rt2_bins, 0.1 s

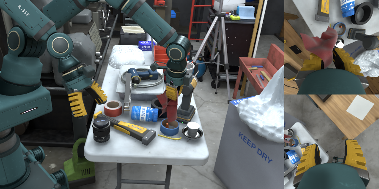R 501 158 311, 49 15 -86, 21 -98 -5, 61. L 533 505 239, -9 14 -99, -25 96 16, 0. Camera 1095 -239 772, -60 62 -51, 70 72 4

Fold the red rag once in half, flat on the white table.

0 122 141 127 130 116 133 89 124 123 130 127 129 128 255
